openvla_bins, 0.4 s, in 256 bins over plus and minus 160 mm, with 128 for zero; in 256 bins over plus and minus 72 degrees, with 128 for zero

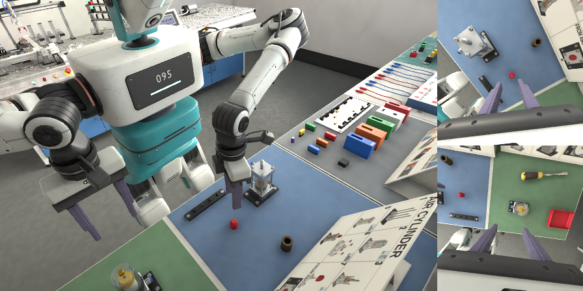R -224 163 530, 7 76 65, -76 46 -46, 71. L 41 141 678, 7 76 65, 29 61 -74, 46. Base. Camera 684, -7 -76 -65

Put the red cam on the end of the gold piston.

128 128 128 128 128 128 142 130 174 161 128 124 124 91 128 128 128
